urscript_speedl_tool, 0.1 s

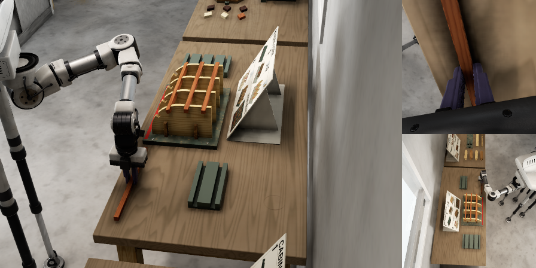R -259 1106 1290, 0 100 0, 99 0 -16, 14. Base. Camera 1125, -2 58 81, 100 3 0

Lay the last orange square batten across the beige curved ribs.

speedl(in_tool([-0.002, 0.001, -0.100, 0.00, 0.00, 0.00]), a=5)
rq_move(255)
set_base([0.000, 0.000, 0.00])
